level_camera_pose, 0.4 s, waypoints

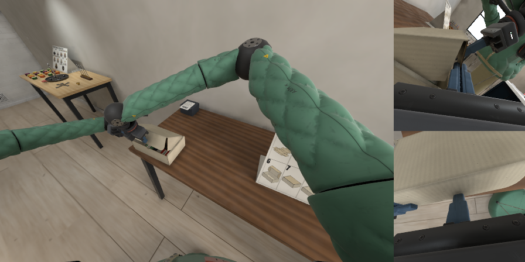R -262 479 462, 14 95 28, 89 0 -46, 0. L -352 491 523, 89 -1 -45, -40 -48 -78, 2. Base. Head 0 41. Camera 621, 0 67 74, 100 -1 0
R434620366514595528589500454000 L412623381589499455460452422002 B500500500 E500500

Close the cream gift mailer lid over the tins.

R435620366514595528589500453000 L410622381589500454459452422017
